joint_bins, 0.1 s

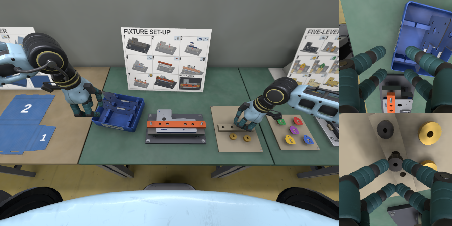R joints 86 77 -108 115 83 -65 -123, 405 -310 51, 4 11 -99, -95 31 0, 15, tips 18 -15 131, 19 16 131, -19 7 127, -19 -7 127. L joints 120 71 -121 124 -84 82 50, 393 271 178, 1 0 -100, 100 0 1, 25, tips 19 20 131, 19 -20 131, -19 -20 131, -19 21 131. Torso joints 710. Base. Head 0 58. Camera 122 0 588, 53 0 -85, 0 -100 0

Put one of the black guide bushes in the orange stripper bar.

130 125 131 133 129 123 134 1 128 128 128 128 128 128 128 128 128 128 128 128 128 128 128 128 128 128 128 57 128 128 128 128 128 128 128 128 128 128 128 128 128 128 128 128 128 128
